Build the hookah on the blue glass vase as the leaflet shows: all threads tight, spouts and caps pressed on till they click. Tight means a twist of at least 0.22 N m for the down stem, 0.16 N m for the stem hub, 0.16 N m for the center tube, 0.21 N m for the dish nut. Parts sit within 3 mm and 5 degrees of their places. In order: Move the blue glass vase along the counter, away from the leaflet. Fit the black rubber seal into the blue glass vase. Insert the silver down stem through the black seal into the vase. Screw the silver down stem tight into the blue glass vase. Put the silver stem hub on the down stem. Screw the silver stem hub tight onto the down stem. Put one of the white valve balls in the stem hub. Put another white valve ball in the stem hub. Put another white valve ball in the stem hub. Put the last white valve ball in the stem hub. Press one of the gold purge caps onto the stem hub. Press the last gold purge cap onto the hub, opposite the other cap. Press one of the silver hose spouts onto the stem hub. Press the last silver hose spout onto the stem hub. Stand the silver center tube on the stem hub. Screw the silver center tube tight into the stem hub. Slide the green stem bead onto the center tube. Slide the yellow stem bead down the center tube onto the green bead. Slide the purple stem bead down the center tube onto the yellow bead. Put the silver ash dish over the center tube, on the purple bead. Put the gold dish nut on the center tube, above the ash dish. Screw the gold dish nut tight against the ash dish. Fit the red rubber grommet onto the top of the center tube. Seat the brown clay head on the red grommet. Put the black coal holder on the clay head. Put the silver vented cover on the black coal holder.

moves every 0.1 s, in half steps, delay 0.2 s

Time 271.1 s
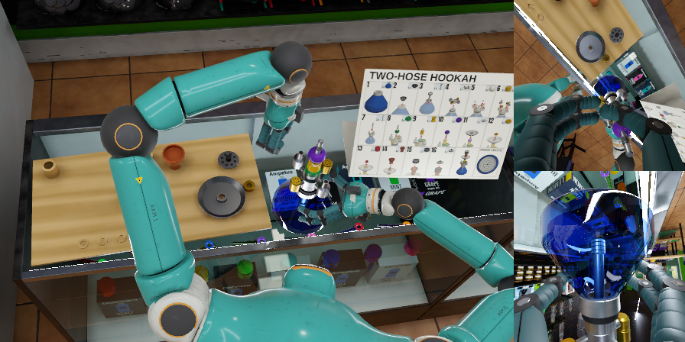C559 R549780404413541529469501405088t500448646i512559647m488546647e657764340 L525724405500600500555500584000t500508630i512494631m488494631e459681375

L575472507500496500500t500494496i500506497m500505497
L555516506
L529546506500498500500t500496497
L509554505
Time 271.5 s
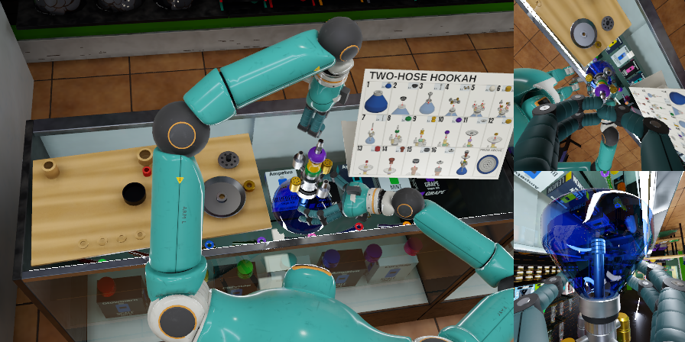C559 R549780404413541529469501405088t500448646i512559647m488546647e657764340 L543712406500600500552500585000t500505628i512497630m488496630e480677375

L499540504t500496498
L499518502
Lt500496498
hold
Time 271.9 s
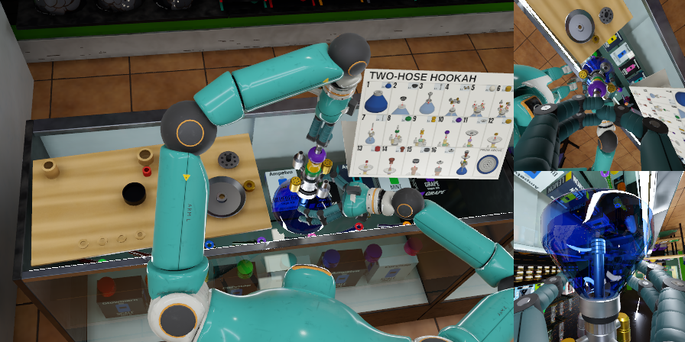C559 R549780404413541529469501405088t500448646i512559647m488546647e657764340 L547721406500600500551500586000t500505628i512498629m488497629e481679377

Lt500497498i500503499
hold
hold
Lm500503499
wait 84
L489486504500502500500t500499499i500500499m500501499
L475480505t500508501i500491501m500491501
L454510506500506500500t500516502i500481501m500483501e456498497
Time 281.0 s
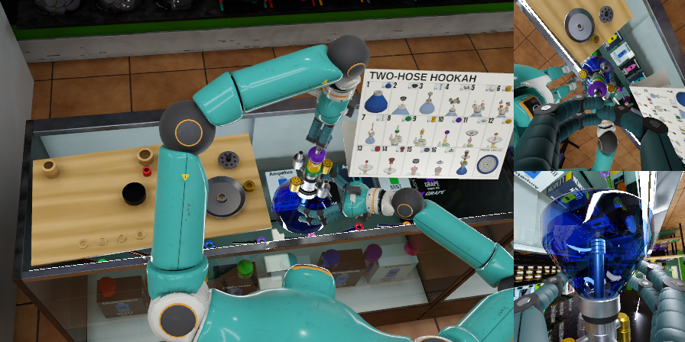C559 R549780404413541529469501405088t500448646i512559647m488546647e657764340 L547721406500600500551500586000t500505628i512497630m488497630e480680377

L435552509500510500500t500517501i500483500m500480500
L430574509500512500500t500515501i500485500m500484500
L431580511500512500500m500491500
L435580509500514500500
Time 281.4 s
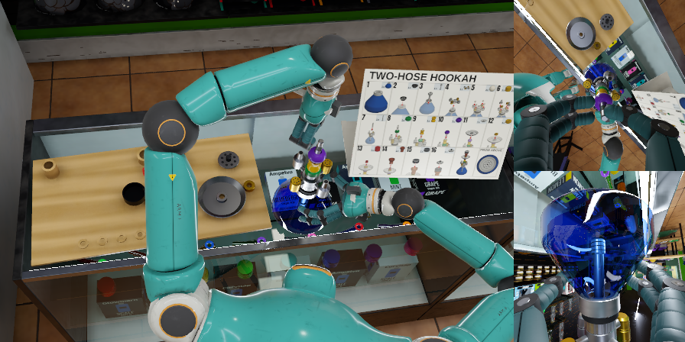C559 R549780404413541529469501405088t500448646i512559647m488546647e657764340 L538724407500600500555500583016t500517630i512484631m488484630e471680377

L437580507500516500500t500502500
L437580507499516502500i500499500e436532502
L438580509499516502500e442530498
L438582509500514500500
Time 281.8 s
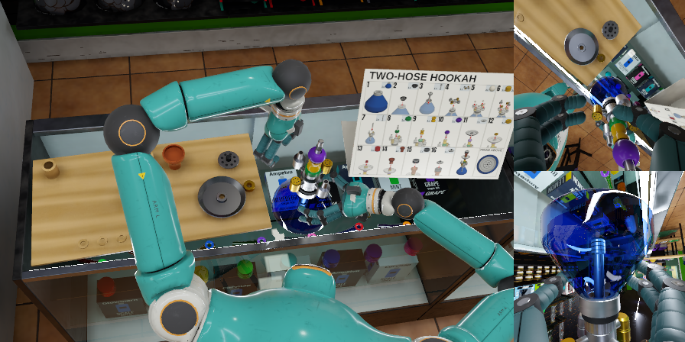C559 R549780404413541529469501405088t500448646i512559647m488546647e657764340 L523741408500600501564499577033t500526630i512476631m488475630e455687380

L438580509500514500500
L438582509500512500500
L441584508500510500500
L444586508500510500500
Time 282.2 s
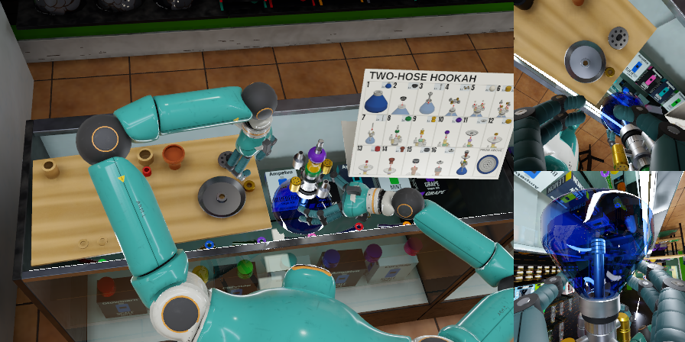C559 R549780404413541529469501405088t500448646i512559647m488546647e657764340 L510759410500600501572500569034t500526630i512475631m488475630e442695379

L450584508499508502500e465532495
L462578505e478522498
L476568504500502500500
L487560503500502500500
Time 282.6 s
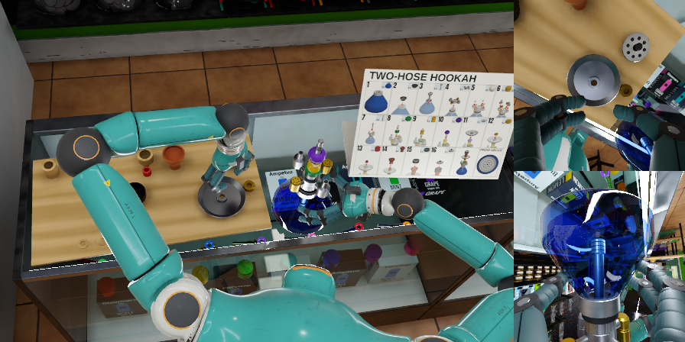C559 R549780404413541529469501405088t500448646i512559647m488546647e657764340 L498777411500600500577500564034t500526630i512475631m488475630e433703379

L495546503
L499528502
hold
hold
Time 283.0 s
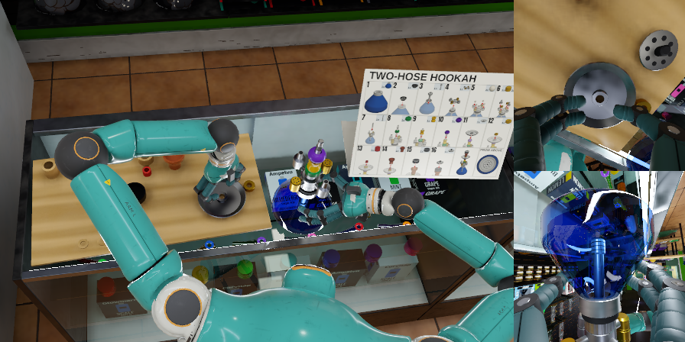C559 R549780404413541529469501405088t500448646i512559647m488546647e657764340 L494790411500600500578500563034t500526630i512475631m488475630e431707380

hold
L503516503
L506530502
L504534501
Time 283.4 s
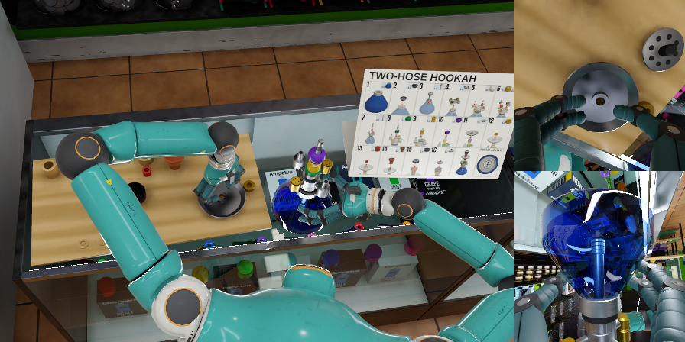C559 R549780404413541529469501405088t500448646i512559647m488546647e657764340 L494792411500600500578500563034t500526630i512475631m488475630e431708380

L502528501
L500524503
L500518503
L500510503
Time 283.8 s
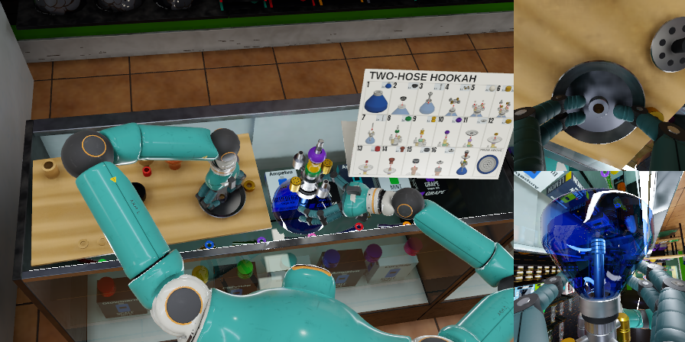C559 R549780404413541529469501405088t500448646i512559647m488546647e657764340 L495798411500600500578500563034t500526630i512475631m488475630e433710383

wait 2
L499504502t500495500i500505501m500504501
L499502502
Lt500495500m500504501
Lt500497500i500505500m500499500
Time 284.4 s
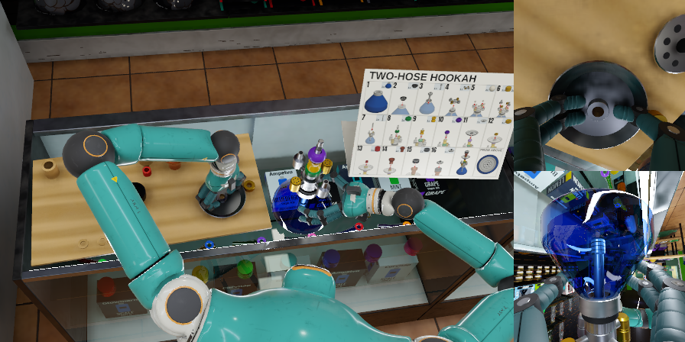C559 R549780404413541529469501405088t500448646i512559647m488546647e657764340 L495799411500600500578500563032t500525629i512476630m488475630e433711383

Lt500503500i500505500
Lt500503500i500505500
Li500505500
Lt500498499i500501499m500501500
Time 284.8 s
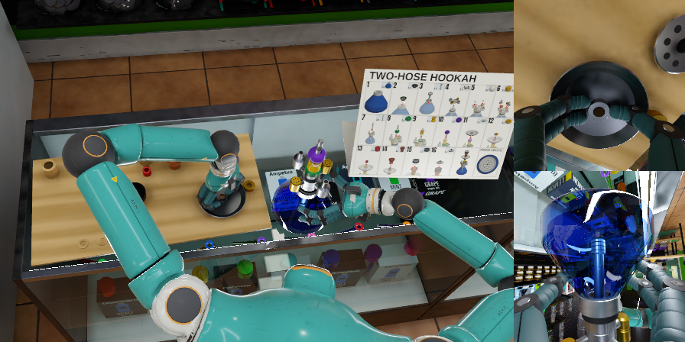C559 R549780404413541529469501405088t500448646i512559647m488546647e657764340 L495799411500600500578500563024t500521630i512482631m488477630e433711383

Lt500495498i500502498m500503499
L502500501t500493498i500503498m500505499
L502488501t500495498m500504499
L500474500t500497500
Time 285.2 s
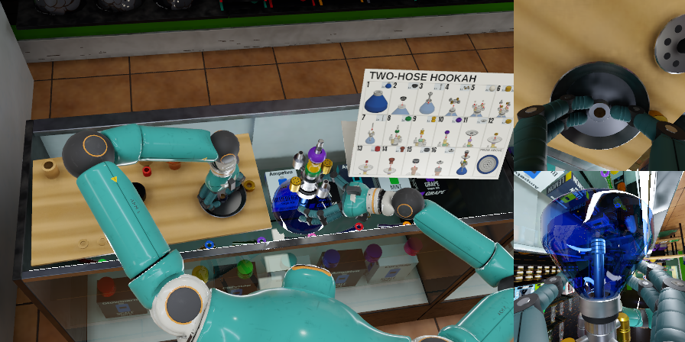C559 R549780404413541529469501405088t500448646i512559647m488546647e657764340 L495799411500600500578500563022t500521629i512485630m488478630e433711383

L499480502i500503500m500503500
L499492502
L500500503t500496498i500503499m500503499
Li500504498m500504498
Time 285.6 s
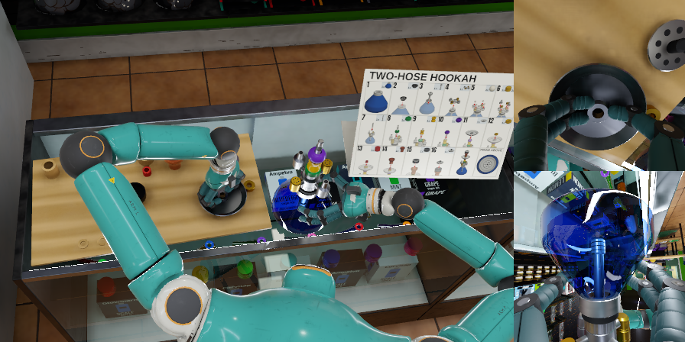C559 R549780404413541529469501405088t500448646i512559647m488546647e657764340 L495796411500600500578500563019t500519629i512486630m488480630e432710382

Lt500495497
Lt500495498
Lt500494498i500505498m500506498
L499502502
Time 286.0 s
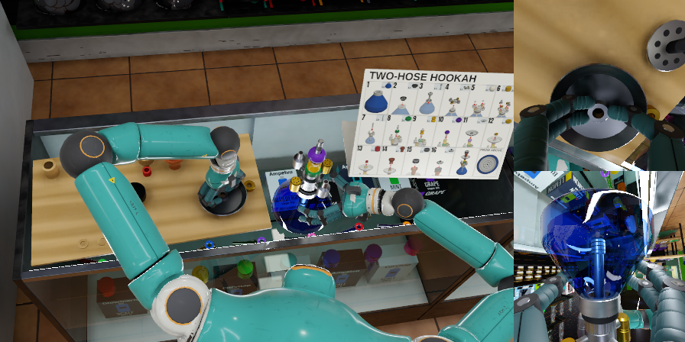C559 R549780404413541529469501405088t500448646i512559647m488546647e657764340 L495796411500600500578500563018t500519628i512487630m488480630e432710382

hold
hold
hold
L502508501
L502514501
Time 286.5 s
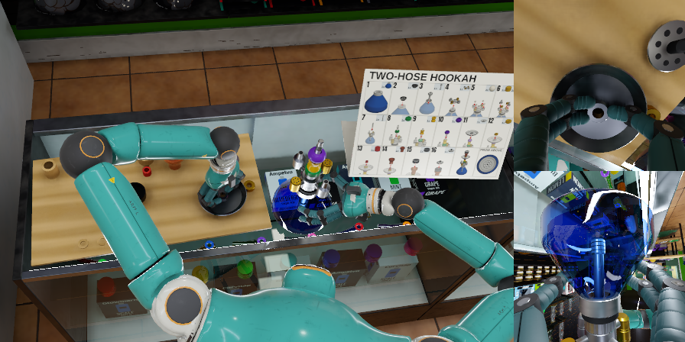C559 R549780404413541529469501405088t500448646i512559647m488546647e657764340 L495796411500600500578500563017t500518629i512487630m488480630e432710382

L499518502
L499516502t500496498i500504498m500505498
Lt500499499i500501499m500502499
Lt500501500i500499500m500499500
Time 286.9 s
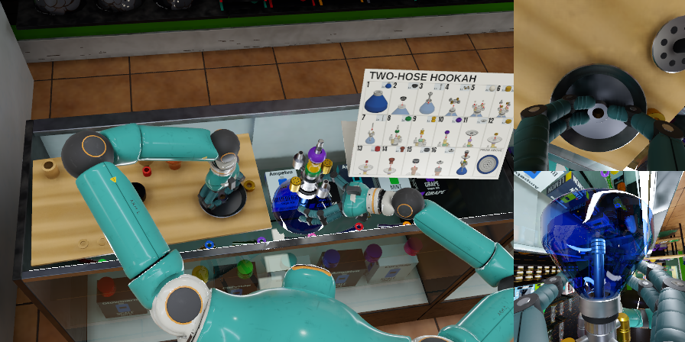C559 R549780404413541529469501405088t500448646i512559647m488546647e657764340 L495799411500600500578500563017t500519629i512487630m488480630e433711383

L500504503t500502500i500497500m500498500
Lt500503500i500496500m500496500
Lt500504501i500495501m500495500
Lt500506500i500490500m500493500
L500502500t500504500m500493500
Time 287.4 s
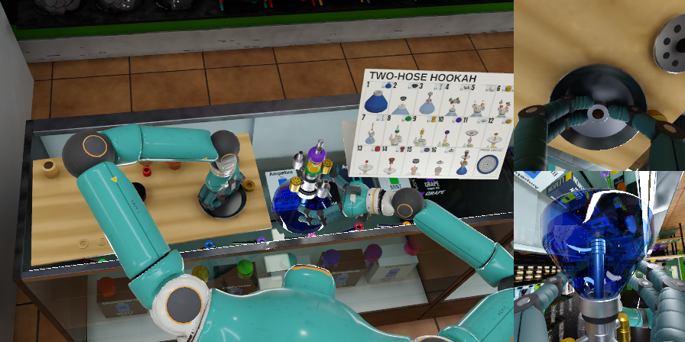C559 R549780404413541529469501405088t500448646i512559647m488546647e657764340 L495799411500600500578500563022t500521629i512485630m488478630e433711383

Li500494500m500494500
hold
Lm500497501
L501498498e504490498
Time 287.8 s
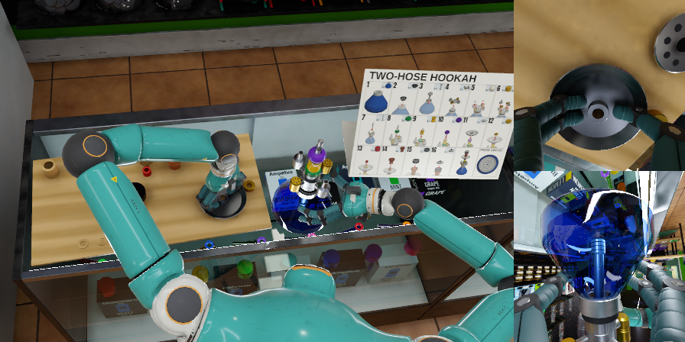C559 R549780404413541529469501405088t500448646i512559647m488546647e657764340 L495799411500600500578500563034t500526629i512476630m488472630e433711383

L503496497e503490497
L503496497m500500501
Lm500504500
Lm500505500
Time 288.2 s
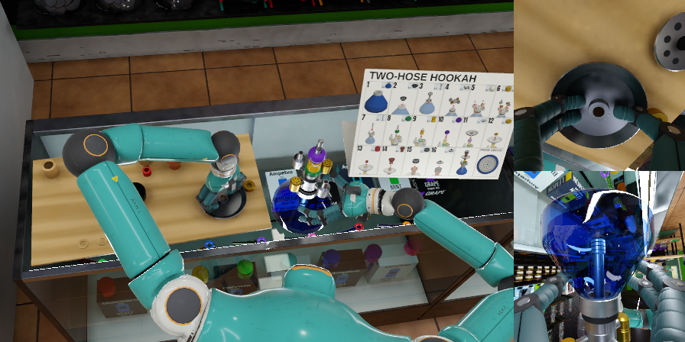C559 R549780404413541529469501405088t500448646i512559647m488546647e657764340 L496799411500600500578500563036t500526629i512475630m488470631e433710383

Lm500505500
hold
L500504503
L502508504t500497501i500504501m500504500
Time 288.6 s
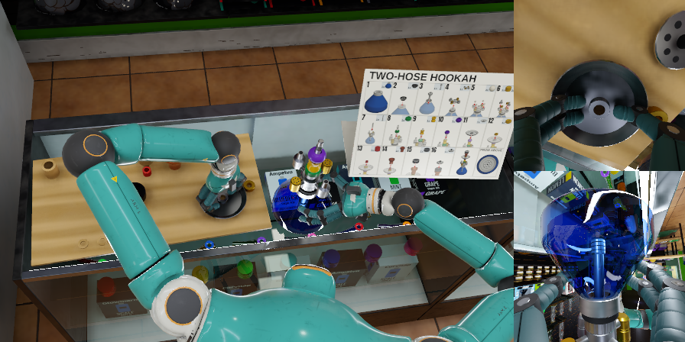C559 R549780404413541529469501405088t500448646i512559647m488546647e657764340 L496799410500600500578500563034t500526629i512475630m488473631e433710383

Lt500490501m500505500
Lt500491500i500505500m500505500
L500504500t500497500i500505500m500502500
Lt500505500i500505500m500499500
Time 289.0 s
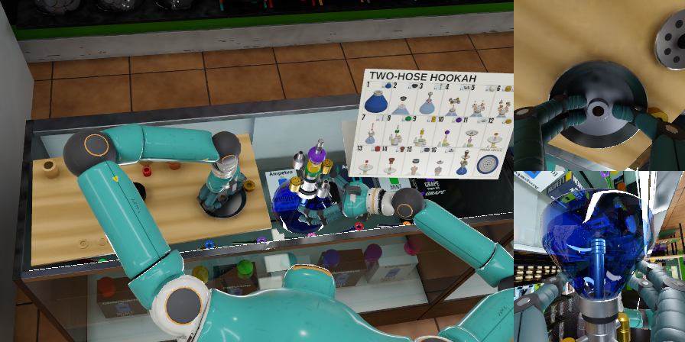C559 R549780404413541529469501405088t500448646i512559647m488546647e657764340 L496799410500600500578500563028t500523630i512478631m488477630e434710383

Lt500503499i500501500m500501500
L499504502498500499500t500498498i500503499m500504499
Lt500493497i500505498m500507498
L500502503t500492496i500505497m500507497
